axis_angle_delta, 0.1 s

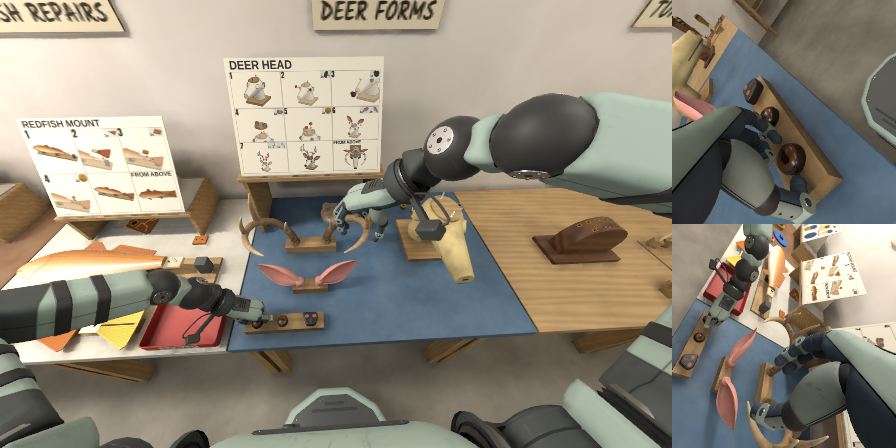R 388 -60 373, 0 0 -100, 42 91 0, 44, tips 13 11 105, 20 68 106, 5 68 105, -9 34 55. L 355 207 30, 0 0 -100, 0 100 0, 26, tips 13 -13 91, 13 -66 91, 5 -36 62, -8 -34 56. Base. Head -3 48. Camera 132 -3 684, 66 -4 -75, -5 -100 0

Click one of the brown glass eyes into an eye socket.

right position: 0.0 0.0 0.0; gripper: 4.4; thumb: 0.0 0.0 0.0; index: 0.0 0.0 0.0; middle: 0.0 0.0 0.0; ring: 0.0 0.0 0.0
left position: 0.0 0.1 -0.7; gripper: 2.6; thumb: 0.0 0.0 0.0; index: 0.0 0.0 0.0; middle: 0.0 0.0 0.0; ring: 0.0 0.0 -0.1
